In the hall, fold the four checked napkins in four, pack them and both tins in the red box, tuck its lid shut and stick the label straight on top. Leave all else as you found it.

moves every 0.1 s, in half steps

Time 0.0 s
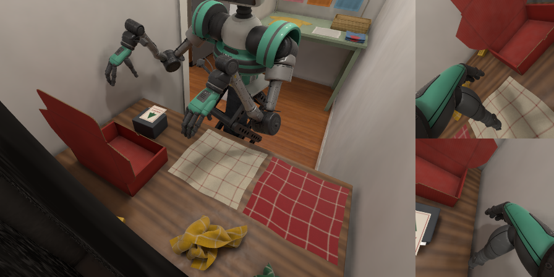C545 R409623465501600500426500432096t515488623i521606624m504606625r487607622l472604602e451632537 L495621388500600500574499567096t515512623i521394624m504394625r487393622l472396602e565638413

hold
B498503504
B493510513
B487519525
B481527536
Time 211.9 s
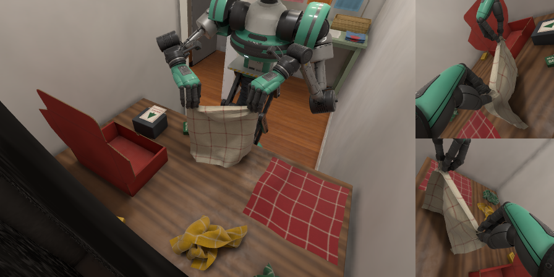C545 R492609402510598485556482419000t513541624i522554627m504552626r487547622l472549609e466605500 L542609401484598491587519546000t514461625i522449626m504449627r488453622l472451609e629624435

R499460498e507456503 L503460498e516446499
R497462499e507456503 L504462499e514448500
R498464501e507458503 L503462501e514448500
R497464499e505458504 L502464499e514448500
R497464499e507456503 L502464499e516446499
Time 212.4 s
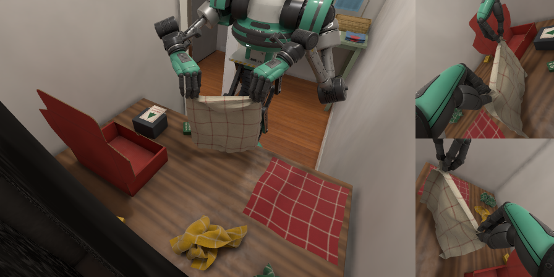C545 R492598402510598485556482419000t513541624i522554627m504552626r487547622l472549609e467593501 L542598401484598491587519546000t514461625i522449626m504449627r488453622l472451609e632610434

R499468498e507458503 L502466499502502499500e519446499
R499476498e509462506 L504474499e522448504
L503490501e521464502
Le513484498
hold
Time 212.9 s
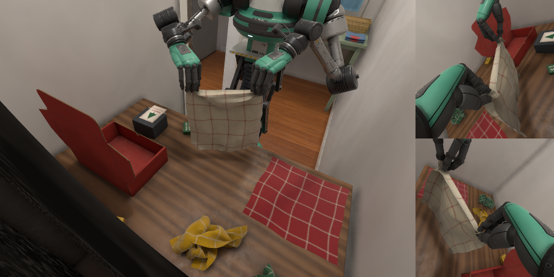C545 R492593402510598485556482419000t513541624i522554627m504552626r487547622l472549609e469586502 L543593401484598492587518545000t514461625i522449626m504449627r488453622l472451609e636600435

hold
hold
hold
hold
R498498501
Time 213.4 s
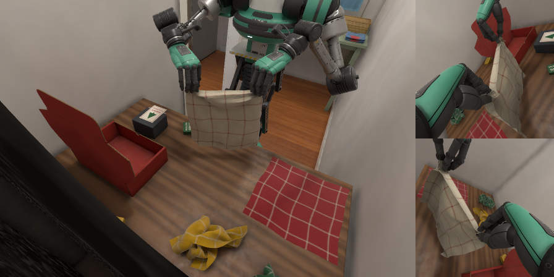C545 R492593402510598485556482419000t513541624i522554627m504552626r487547622l472549609e469586502 L542593401484598492587518545000t514461625i522449626m504449627r488453622l472451609e636600434

hold
hold
hold
hold
hold
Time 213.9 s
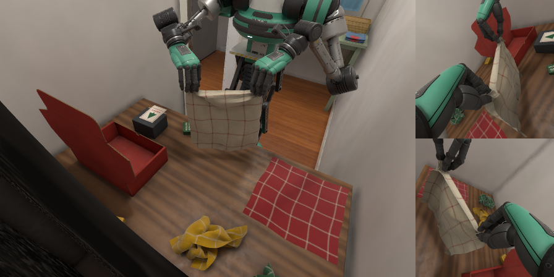C545 R492593402510598485556482419000t513541624i522554627m504552626r487547622l472549609e469586502 L542593401484598492587518545000t514461625i522449626m504449627r488453622l472451609e636600434

hold
hold
hold
hold
hold
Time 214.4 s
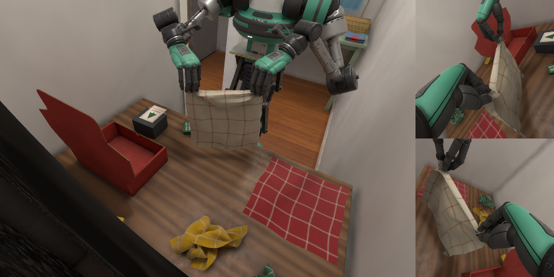C545 R492593402510598485556482419000t513541624i522554627m504552626r487547622l472549609e469586502 L542593401484598492587518545000t514461625i522449626m504449627r488453622l472451609e636600434

hold
hold
hold
hold
R497500502 L503500501
R494502516504502502500 L499504516501498494500
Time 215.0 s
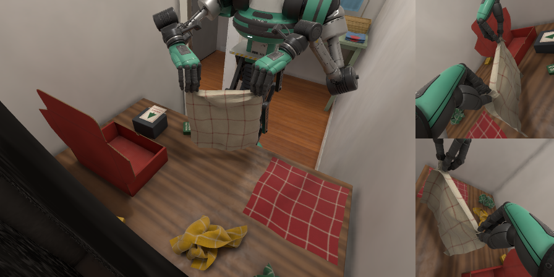C545 R491593402510598486556482419000t513541624i522554627m504552626r487547622l472549609e469586502 L542593401484598492587518545000t514461625i522449626m504449627r488453622l472451609e636600434

R491504533506504505500 L495506532503496491500
R489504541507504507500 L492506542505496489500
R489506544509504506500 L493506543505498489500
R488506542509504506500 L495506542505498489500
R489508537509504506500 L496508537506498491500
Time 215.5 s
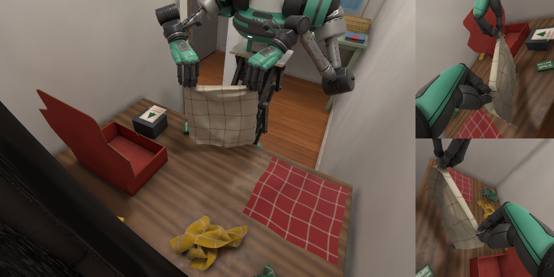C545 R489594413505600492554491416000t513541624i522554627m504552626r487547622l472549609e465587508 L540594412492600495587509549000t514461625i522449626m504450626r488453622l472451609e632601433

R492514513504506502500 L499514513502498496500
R492518488498508501500 L501518487498500501500
R496520476496508498500 L505522475497500502500
R498522472494508499500 L505522472498500504500
R496524473494508499500 L505522472498500504500
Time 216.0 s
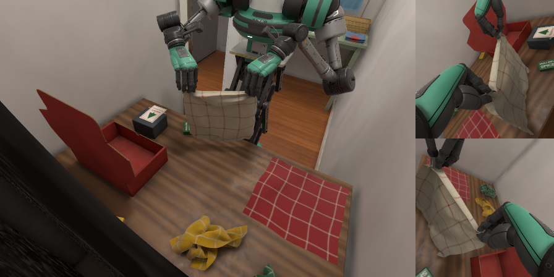C545 R489599409506599490548488413000t513541624i522554627m504552626r487547622l472549609e466589509 L540599409490599495586512549000t514461625i522448626m504450627r488453622l472451609e634602435

R495522472494508499500 L504522471496500505500
R496524469493508497500 L505524468495500503500
R496526469493508497500 L506528467495498503500
R495528467494510499500 L505530465496498505500
R496530466493510500500 L505530465496498505500
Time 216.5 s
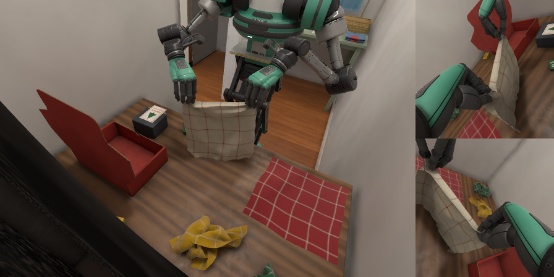C545 R488605401508599485541483410000t513541624i522554627m504552626r487547622l472549609e470592507 L540606400485598491585517549000t514461625i522449626m504450627r488453622l472451609e638603438

R496530466493510500500 L505528465498498504500
R496530466493508500500 L505528465498498504500
R496528466493508500500 L505530465495498503500
R496528466494510499500 L505530465495498503500
R496528466494510499500 L505530465496498505500
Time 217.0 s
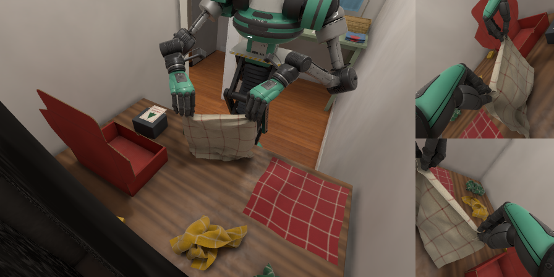C545 R488613392508597479533478408000t513541624i522554627m504552626r487547622l472549609e474594504 L540613391481597489583523550000t514461625i522449626m504450627r488453622l472451609e641604441

R496528466493508500500 L505530465496496505500
R497530468493508500500 L505530465496496505500
R497530468492510498500 L505528465496498505500
R496528466493510500500 L505528465495498503500
R496528466493510500500 L505530465495498503500
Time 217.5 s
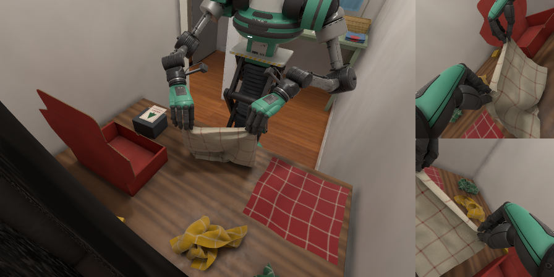C545 R488620383508596473526472408000t513541624i522553627m504552626r487547622l472549609e478596501 L540620382476596485581528551000t514461625i522449626m504449627r488453622l472451609e641605442

R496528466493510500500 L505530465496498505500
R497530468493508500500 L505530465496498505500
R497528468493508500500 L505530465495498503500
R498526470493508500500 L505528468495498503500
R498518480494506502500 L504518481
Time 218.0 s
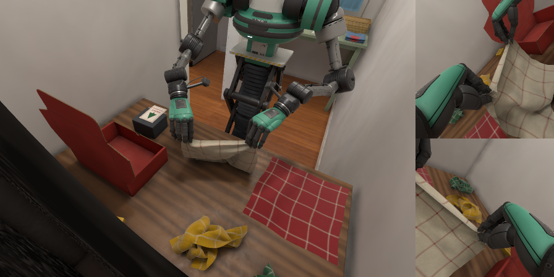C545 R488627374508594467519466408000t513541624i522553626m504552626r487547622l472549609e484596496 L540627373472594481579534552000t514461625i522449626m504449627r488453622l472451609e640605443

hold
L504502499
hold
hold
R497508485498506501500 L504510485498498501500
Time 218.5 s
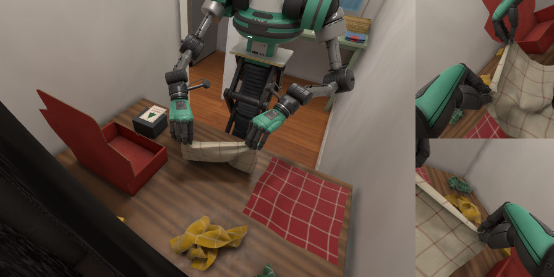C545 R488628374507594466518466408000t513541624i522553626m504552626r487547622l472549609e484596496 L540628373471594481578534552000t514461625i522449626m504449627r488453622l472451609e640605443

R497516471496510501500 L504518471498496504500
R498522465493512500500 L506522462496496505500
R498522465493512500500 L506522462496496505500
R496522466493512500500 L505522465495496503500
R496520466492512503500 L505522465495496503500
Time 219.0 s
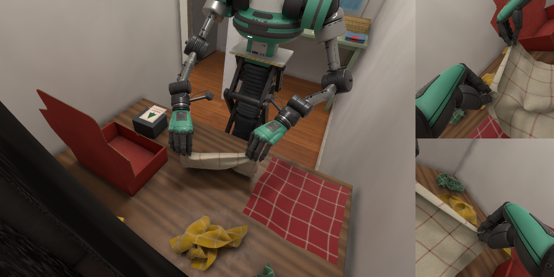C545 R488633365504592461508460409000t513541624i522553626m503552626r487547622l472549609e490594490 L540633364468592477575540553000t514461625i522449626m504449627r488453622l472451609e637606442

R498520465492512503500 L505522465495496503500
R498522465493512500500m501496498 L507522464496494505500
R498522465493512500500 L507522464496494505500
R498520470494510502500e520466465 L505522468495496503500
R496512491499500503500e496474483 L503514491499500498500
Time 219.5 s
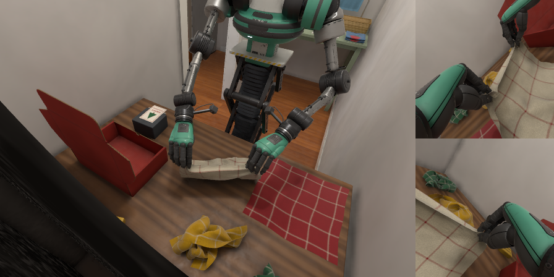C545 R488638356501590456500456410000t513541624i522552626m504552626r487547622l472549609e496588481 L540639355465590473571544554000t514461625i522449626m504449627r488453622l472451609e634606440

R493504515508490504500e473488504 L502506513504504492500
R495500528512484504500 L502502528507508488500
R497502531513480501500 L503502529508508487500
R497504531513480501500 L503502529508508487500
R498502528514480503500 L504502527508506487500
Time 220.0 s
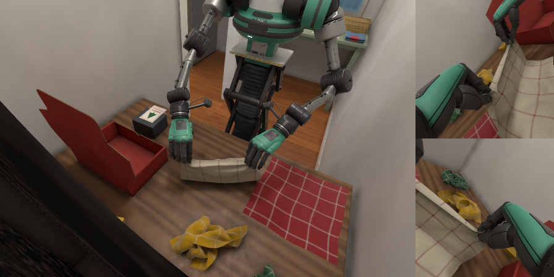C545 R488639363506594466515465407000t513541624i522552626m504552626r487547622l472549609e490587483 L540639363472594481578534552000t514461625i522449626m504449627r488453622l472451609e635605439

R498502528515480504500 L504502527507506488500
R498502528514480503500 L504504527507508488500
R496508527512480504500 L504510527507508488500
R495514525512480504500 L503516525507506488500
R497518524511482505500 L503520522507506488500
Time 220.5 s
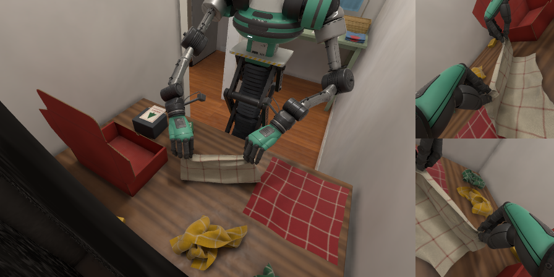C545 R488641370508597478532476408000t513541624i522553626m504552626r487547622l472549609e488585483 L540641370480597488584524549000t514461625i522449626m504449627r488453622l472451609e636604439

R497520524511482505500 L503520522507506488500
R497520524511480505500 L503520522507508488500
R498518521511480505500 L503520522507508488500
R498518521510480508500 L505520521505506489500
R497518524510480508500 L504520524505506489500
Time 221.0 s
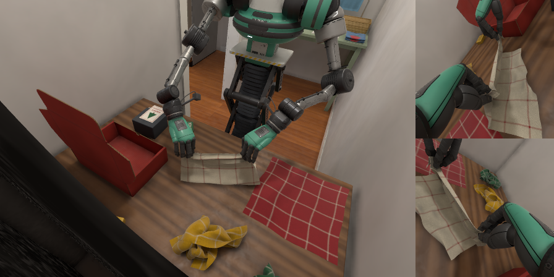C545 R488646376507599488549486414000t514541624i522553627m504552626r487547622l472549609e489582480 L540646376487599494588514545000t514461625i522449626m504449627r488453622l472451609e635604438

R498520526510480508500 L504520524505506489500
R497518524510480508500 L503520522505508487500
R497520524510482508500 L503520522505508487500
R498518521510482508500 L502520520504506488500
R499512516506488505500 L505514514
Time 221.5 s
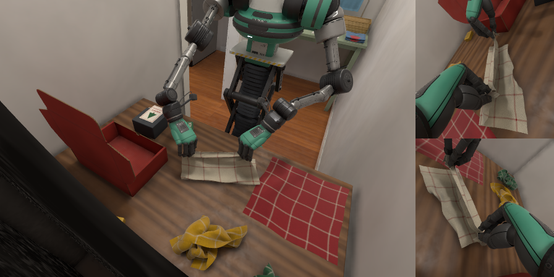C545 R488651382503600497562496422000t514541624i522554627m504552626r487547622l472549609e493576475 L540651382496600498591504540000t514461625i522448626m504449627r488453622l472451609e634604438

L506506505502502496500
Re504494495 L506502501
hold
hold
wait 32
R496500501
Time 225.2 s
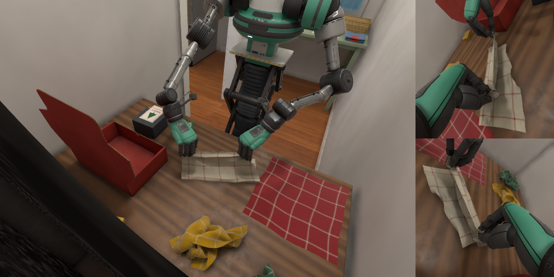C545 R488651382503600497563496423000t514541624i522554627m504552626r487547622l472549609e495574474 L540651382497600499592503540000t514461625i522449626m504449627r488453622l472451609e634604438

Re487516509 Le499508503
R496500501e475532520
Re473536521
Re478530517 L504500499e505510497
Re480528514 Le505512497
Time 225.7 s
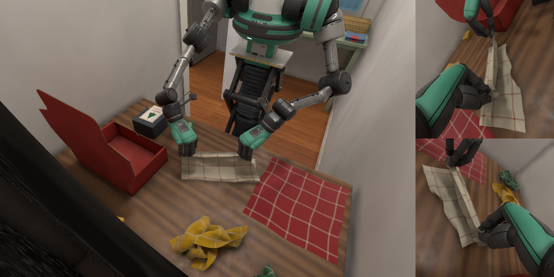C545 R488651382502600497563496423000t514541624i522554627m504552626r487547622l472549609e490580477 L540651382497600499592504540000t514461625i522449626m504449627r488453622l472451609e634606438

Re480528514 Le504514495
Re480530514 Le505516494
Re479530512 Le505516494
R494498502e481528511 Le505518494
Re481528511 L504498499e504518492
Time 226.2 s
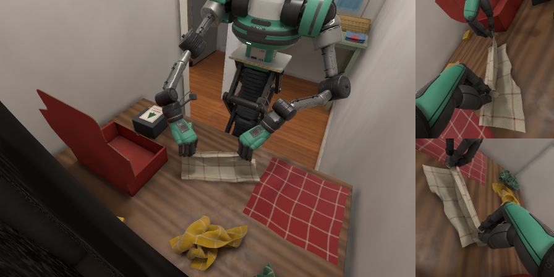C545 R488651382503600497563496423000t514541624i522554627m504552626r487547622l472549609e485588481 L540651382497600499592504540000t514461625i522449626m504449627r488453622l472451609e634611436

Re481528508 Le504520492
Re481530508 Le504522492
Re481528508 Le503522491
Re482528505 Le505522489
Re482528505 Le503522491
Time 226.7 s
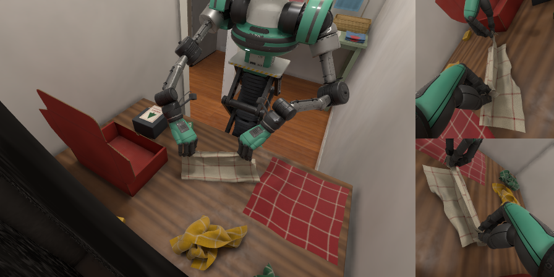C545 R488651382503600497563496423000t514541624i522554627m504552626r487547622l472549609e481596483 L540651382497600499592504540000t514461625i522449626m504449627r488453622l472451609e635616434

Re483528504 Le503522491
Re483526504 Le502522489
Re484524501 Le502522489
Re484524501 Le502522489
Re486522500 Le502520489
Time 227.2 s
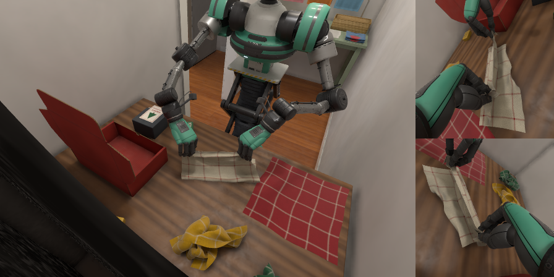C545 R488651383503600497563496423000t514541624i522554627m504552626r487547622l472549609e477603484 L540651382497600499592503540000t514461625i522449626m504449627r488453622l472451609e635623432

Re487522502 Le500520490
Re488520501 Le500520490
Re488520501 Le502518492
Re490518500 Le502516492
R497500499e492516498 Le502514492
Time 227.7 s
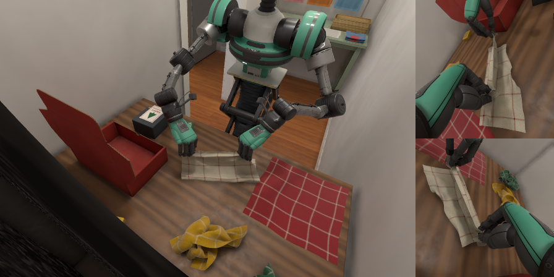C545 R488651383503600497563496423000t514541624i522554627m504552626r487547622l472549609e473609484 L540651382497600499592504540000t514461625i522449626m504449627r488453622l472451609e635628429

Re492514498 L504502499e500514493
Le501512494
hold
Re496508501 Le502506496
R497502502
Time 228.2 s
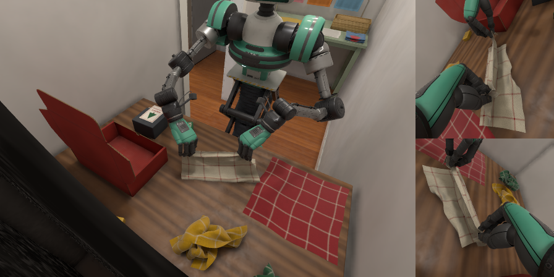C545 R488651382503600497563496423000t514541624i522554627m504552626r487547622l472549609e472612484 L540651382497600499592504540000t514461625i522449626m504449627r488453622l472451609e635630428

hold
hold
hold
hold
R494492487497508499500 L501492487497496502500
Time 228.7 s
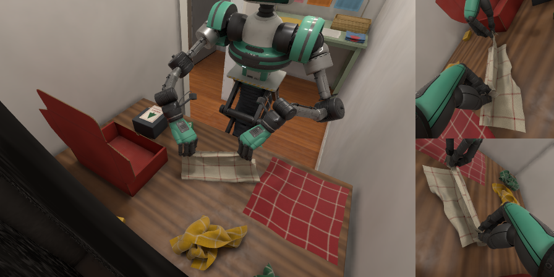C545 R488651382503600497563496422000t514541624i522554627m504552626r487547622l472549609e472612484 L540651382497600499592504540000t514461625i522449626m504449627r488453622l472451609e635631428

R489482474493516497500 L499482474495494506500
R487476467491520497500 L498478465494492509500
R490478468489520495500 L498478465496492508500
R490476468489520495500 L496476466496492508500
R490476468491520497500 L497476468494494509500
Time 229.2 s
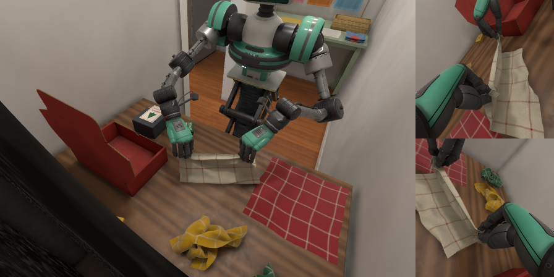C545 R486645374506599488548487413000t514541624i522554627m504552626r487547622l472549609e473611482 L538645373489599494588513546000t514461625i522449626m504449627r488453622l472451609e633630426

R490476468491522497500 L497478468494494509500
R490476468489522498500 L496476466494492509500
R490476468488520496500 L496476466494492509500
R492476467488520496500 L496476466494492509500
R492476467489520498500 L496476466494492509500
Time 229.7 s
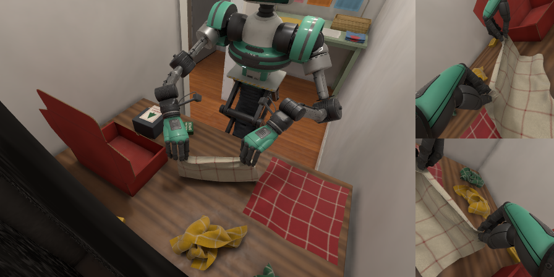C545 R484638365507597478530477407000t514541624i522553626m504552626r487547622l472549609e474610480 L536638364481597488583523551000t514461625i522449626m504449627r488453622l472451609e630630425

R492476467489520498500 L496476466494492509500
R493476468489520498500 L496476466494492509500
R493478468489520498500 L497478468494494509500
R492488474490516500500 L495488472493494507500
R490500478493512500500 L495500475495494506500
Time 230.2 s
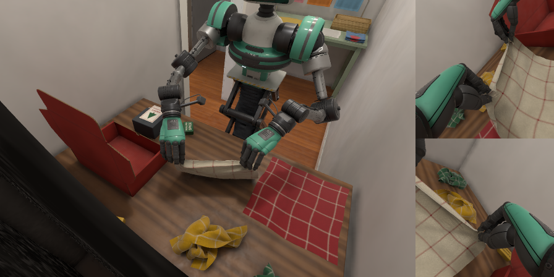C545 R482634356505595469514468406000t514541624i522553626m504552626r487547622l472549609e477608477 L534634356474595482578532554000t514461625i522449626m504449627r488453622l472451609e628629423

R491506480493510500500 L494506477496494505500
R491506480493510500500 L494508477496494505500
R489508481494508502500 L493508478495496503500
R491508480493508500500 L494508477495496503500
R491506480493510500500 L494506477496494505500
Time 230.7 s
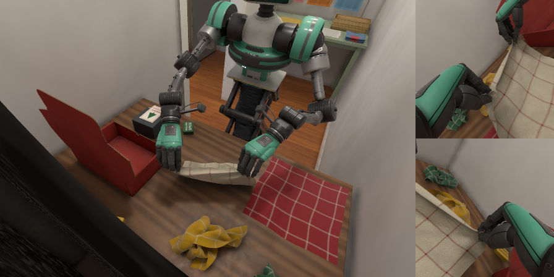C545 R480636351502593463507463407000t514541624i522553626m504552626r487547622l472549609e480608475 L532635350471593477574537556000t514461625i522449626m504449627r488453622l472451609e625630423

R491506480493510500500 L495508479496494505500
R491506480493508500500 L495508479495496503500
R491506480494508502500 L494508477495496503500
R491506480494510502500 L494508477496494505500
R491508480494510502500 L494508477496494505500
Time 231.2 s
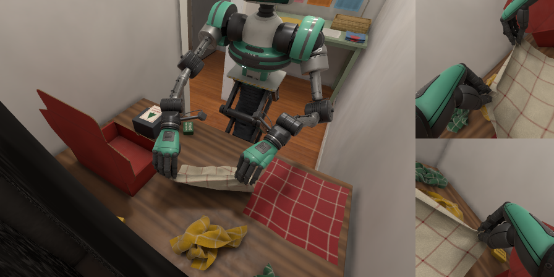C545 R477637345499591458499458409000t514541624i522553626m504552626r487547622l472549609e484606471 L529637344468591473570542558000t514461625i522449626m504449627r488453622l472451609e622631424

R490508478493510500500i499491497 L493508478493494505500
R490504482 L495508482495496503500
R496504501500498500500t502511496 L497506499500500500500
R498502518506490501500 L501502516504506495500
R498502528510486500500 L502502528506508491500
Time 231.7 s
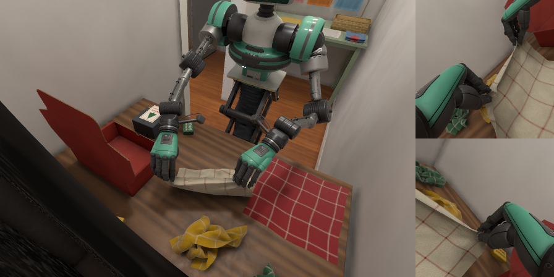C545 R476639344499591458500458409000t514540625i522551626m504552626r487547622l472549609e486604470 L528639344468591473570542558000t514461625i522449626m504449627r488453622l472451609e620631424

R497500531512486499500 L500502529508508490500
R499502530513484501500 L500502529508508490500
R500502529511484502500 L502502528506508491500
R499502530511484502500 L502502528506508491500
R499504530513484501500 L502504528506508491500
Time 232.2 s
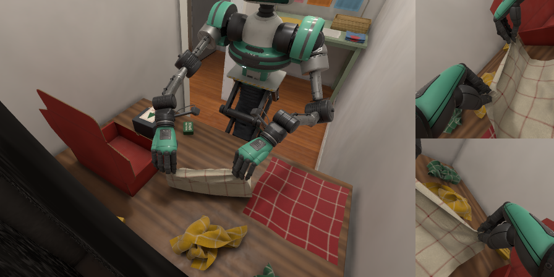C545 R476639352503595468513467406000t514540624i522552626m504552626r487547622l472549609e481606473 L528639352473594481577533555000t514461625i522449626m504449627r488453622l472451609e622630423

R498506528511484502500 L501508526508508490500
R499512527511484502500 L501516526508506490500
R499518527511486502500 L500518524506506491500
R498518526511486502500 L503518525506506491500
R498516526511484502500 L503518525505506489500
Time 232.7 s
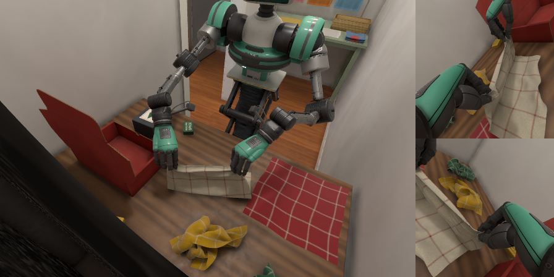C545 R476643359505597477526477406000t514540624i522552626m504552626r487547622l472549609e479606474 L528643359480597487582524552000t514461625i522449626m504449627r488453622l472451609e622630423

R499516527511484502500 L503518525505506489500
R499516527511486502500 L501518523506506491500
R498518526511486505500 L501518523508506490500
R498518526511486505500 L501518526507506488500
R499518527511484505500 L501518526505506489500
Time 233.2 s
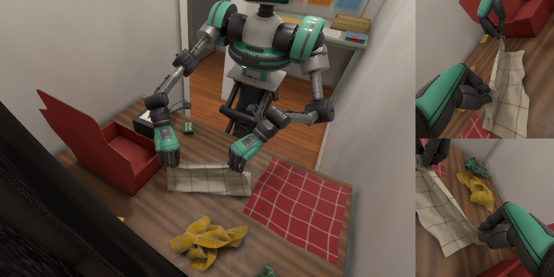C545 R476648366505599487538486409000t514540624i522552626m504552626r487547622l472549609e478606475 L528648365488599493587514548000t514461625i522449626m504449627r488453622l472451609e622630423

R499518527511484505500 L503518525505504489500
R500516524509486503500 L503518522505504489500
R499508516507492503500 L502512513
hold
R498500504501498502500
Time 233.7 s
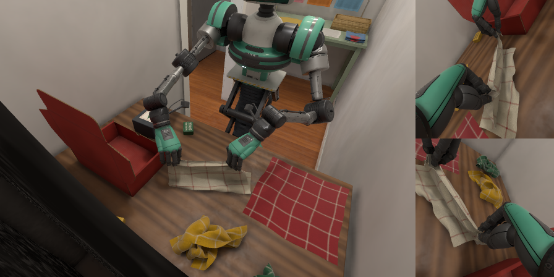C545 R476651370503600492545492411000t514540624i522552626m504552626r487547622l472549609e478606475 L528651369493600495588509546000t514461625i522449626m504450627r488453622l472451609e622631423

hold
hold
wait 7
R501484516496500498500e473514524 L508486509499504503500
R506468530493498497500e458528545 L512470518497508507500
R507462542492498496500e456532552 L515460521496508508500
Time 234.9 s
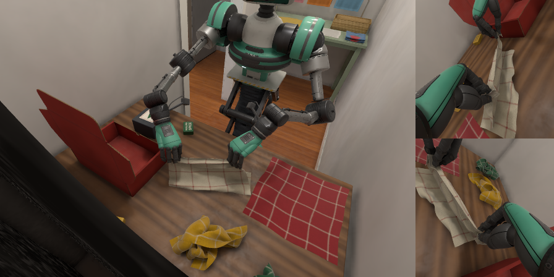C545 R477648372505599490546489412000t514540624i522552626m504552626r487547622l472549609e473609480 L529648371490599495589511544000t514461625i522449626m504450627r488453622l472451609e624631423

R508458540492498496500 L513460523496508508500
R508460540491498494500 L515462521496508508500
R510460539491498494500 L514462520496510508500
R510462539492498496500 L514460520497510509500
R509460538492498496500 L512460521497508509500
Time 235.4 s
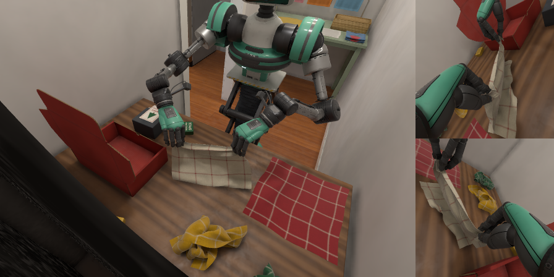C545 R479637382509598482546479414000t514540624i522552626m504552626r487547622l472549609e465614492 L531638377481598492591520536000t514461625i522449626m504450627r488453622l472451609e629630424

R508460540492498496500 L512460521497508509500
R510462539492498496500 L512462521496508508500
R510462539491496494500 L512462521496508508500
R510462539491496494500 L512460521497508509500
R510460539492498496500 L512460521497510509500
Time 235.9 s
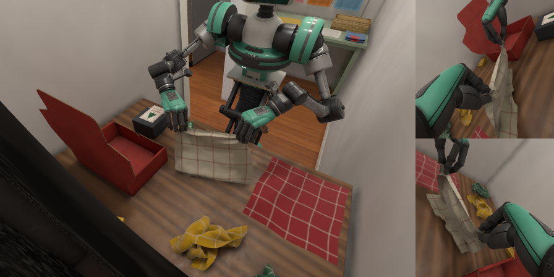C545 R482627391514595473547470417000t514540624i522552626m504552626r487547622l472549609e461617501 L533627382472596490591530529000t514461625i522449626m504449627r488453622l472451609e634630426

R512462538492498496500 L512462521498510508500
R513462540491496494500 L511464519500508510500
R511464541491496494500 L511464519498508511500
R511464541491496494500 L511464519498508511500
R511464541491496494500 L509464520497508509500
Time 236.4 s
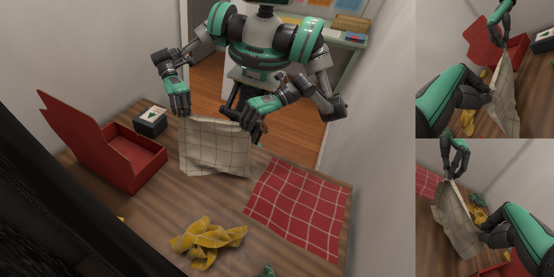C545 R485617401519592466546461421000t514540624i522552626m504552626r487547622l472549609e458619510 L535618387462592491590539521000t514461625i522449626m504449627r488453622l472451609e637629427

R511466541491496494500 L508464519498508511500
R511466541491496494500 L508464519498508511500
R512464538491496494500 L508466519498508511500
R513464540491496494500 L507466522498508511500
R513464540491496494500 L507466522498508511500
